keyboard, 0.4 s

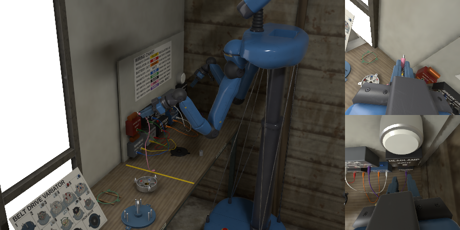R 155 981 2726, -55 82 17, 30 0 95, 26. L -149 856 1911, -86 51 7, -6 -22 97, 10. Base. Camera 1256, 0 41 91, 100 -1 0

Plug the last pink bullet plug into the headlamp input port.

L> d5 r26 w5 k10 e8 j7 x10
